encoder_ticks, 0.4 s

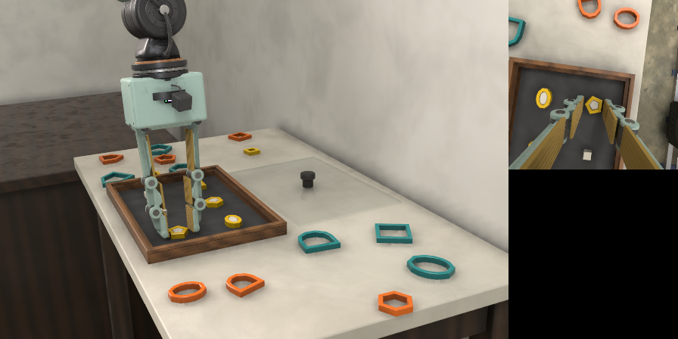R joints 8 60 86 -15 33 94, 902 -170 35, 0 -14 -99, -100 0 0, 40. Torso joints 230. Camera 647 -1132 459, 36 87 -33, 92 -39 -3
2139,2736,3031,1881,2424,3122,40,230

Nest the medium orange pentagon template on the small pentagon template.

2139,2728,3034,1884,2429,3120,40,230
